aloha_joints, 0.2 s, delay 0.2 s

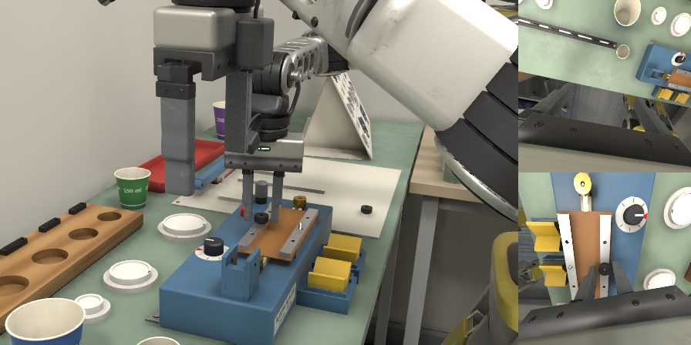R joints 83 10 -90 100 -97 90 -15, 366 36 916, 0 0 -100, 97 25 0, 29. L joints 157 86 -127 116 -72 115 -147, 302 394 1112, 0 0 -100, 0 -100 0, 110. Torso joints 409. Base. Camera 122 837 1261, 28 -90 -32, -95 -31 4
[2.747, 1.499, -2.213, 2.028, -1.252, 2.009, -2.566, 1.00, 1.444, 0.166, -1.565, 1.737, -1.701, 1.578, -0.253, 0.26, 0.409, 0.000, 0.000, 0.000]

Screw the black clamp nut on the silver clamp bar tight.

[2.747, 1.499, -2.213, 2.028, -1.252, 2.009, -2.566, 1.00, 1.471, 0.171, -1.594, 1.742, -1.680, 1.546, -1.077, 0.26, 0.409, 0.000, 0.000, 0.000]
